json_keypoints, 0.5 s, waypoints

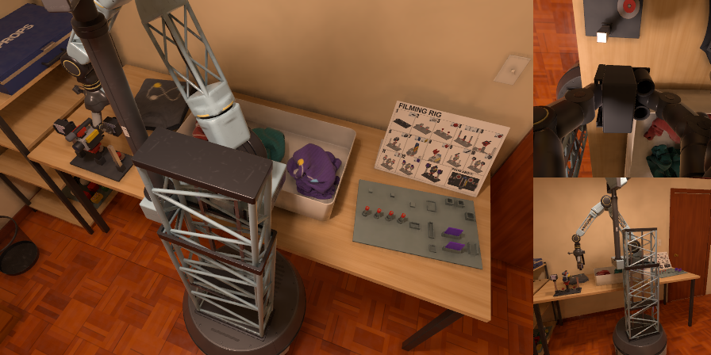R 175 564 274, 4 -1 -100, 100 -2 4, 33, tips 0 -29 175, 30 99 175, 0 27 177, -30 96 176. Base. Camera -507 -310 1181, 57 22 -79, 36 -93 0
{"arm": {"points": [171.1, 565.2, 393.5, 148.9, 564.7, 272.6, 201.9, 563.7, 274.5], "thumb": [0.0, -29.4, 175.2], "index": [30.3, 99.2, 175.0], "middle": [0.0, 27.0, 177.1], "ring": [-30.3, 95.9, 176.0]}, "base": [0.0, 0.0, 0.000]}

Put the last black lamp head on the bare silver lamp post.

{"arm": {"points": [149.8, 583.5, 358.6, 134.4, 583.6, 238.0, 172.9, 582.8, 239.3], "thumb": [0.0, -17.6, 171.5], "index": [30.3, 99.0, 175.1], "middle": [0.0, 9.0, 171.3], "ring": [-30.3, 95.6, 176.1]}, "base": [0.0, 0.1, 0.000]}
